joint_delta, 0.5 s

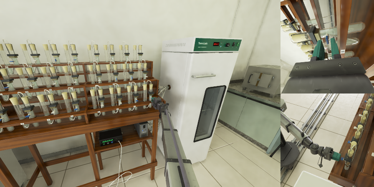R joints 23 168 168 90 -23 0, 909 -289 1228, 100 0 0, 0 0 -100, 22. Torso joints 757. Base. Head -19 22. Camera 43 140 1676, 88 -30 -37, -32 -95 0

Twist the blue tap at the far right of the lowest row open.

R497506506497504502500 B500500500
